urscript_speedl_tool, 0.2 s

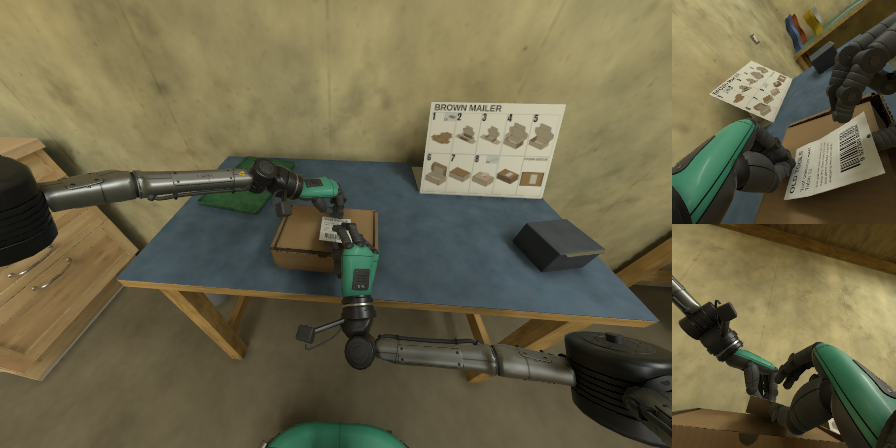R 1 363 339, -29 19 94, 28 -92 28, 24, tips 14 24 124, 24 63 125, 6 64 125, -10 40 65, -22 40 57. L 0 396 451, 32 94 13, -88 35 -32, 0, tips 14 -50 121, 22 -51 126, 4 -48 124, -12 -51 122, -28 -53 109. Base. Head 3 36. Camera 1288, 0 69 72, 100 1 0

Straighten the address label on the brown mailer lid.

speedl(in_tool([-0.001, 0.002, -0.001, 0.00, 0.00, 0.00]), a=5) # right
rq_move(205) # right
set_thumb([0.003, 0.012, -0.002]) # right
set_index([0.000, 0.000, 0.000]) # right
set_middle([0.000, 0.000, 0.000]) # right
set_ring([0.000, 0.000, 0.000]) # right
set_little([-0.001, 0.000, 0.008]) # right
speedl(in_tool([0.000, 0.000, 0.000, 0.00, 0.00, 0.00]), a=5) # left
rq_move(254) # left
set_thumb([-0.001, 0.013, 0.010]) # left
set_index([0.000, 0.005, 0.002]) # left
set_middle([0.002, 0.010, 0.001]) # left
set_ring([0.000, 0.020, 0.000]) # left
set_little([0.000, 0.020, 0.000]) # left
set_base([0.000, 0.000, 0.00])
set_head([0.00, 0.00])
